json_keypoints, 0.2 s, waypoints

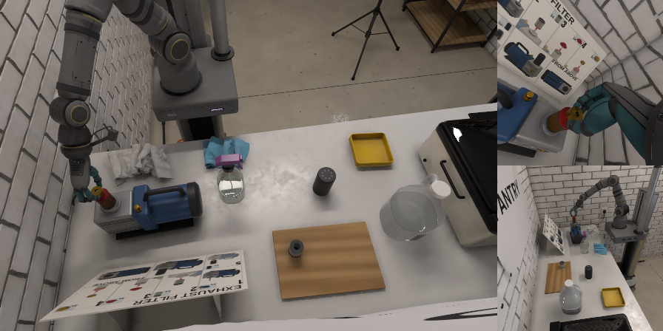R 489 -219 229, -1 -1 -100, 97 -24 -1, 20, tips 12 22 104, 19 55 105, 3 55 106. Base. Camera 879 139 923, -51 6 -86, 14 99 -2
{"arm": {"points": [489.7, -218.2, 348.9, 469.0, -214.3, 229.1, 508.3, -224.0, 228.8], "thumb": [12.4, 22.1, 104.2], "index": [18.7, 55.5, 105.3], "middle": [3.5, 54.8, 105.6]}, "base": [0.0, 0.0, 0.000]}

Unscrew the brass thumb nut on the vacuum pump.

{"arm": {"points": [488.5, -220.5, 348.8, 476.9, -226.2, 228.8, 499.8, -215.6, 228.7], "thumb": [11.8, 35.1, 100.4], "index": [17.7, 45.8, 102.4], "middle": [3.9, 48.5, 103.5]}, "base": [0.7, -0.3, -0.001]}
